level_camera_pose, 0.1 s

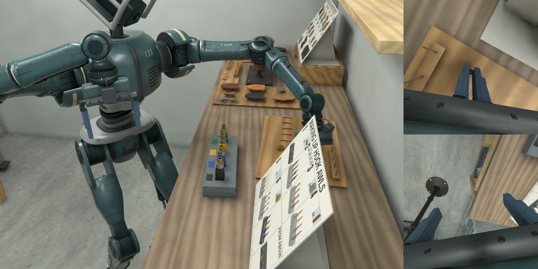R -230 450 854, 8 99 -11, 93 -4 37, 110. L 352 702 1035, 4 91 -40, -100 0 -9, 7. Base. Camera 1565, -1 48 87, 100 2 0
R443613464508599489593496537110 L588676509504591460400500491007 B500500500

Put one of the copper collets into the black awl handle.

L588670509504591460400500491000
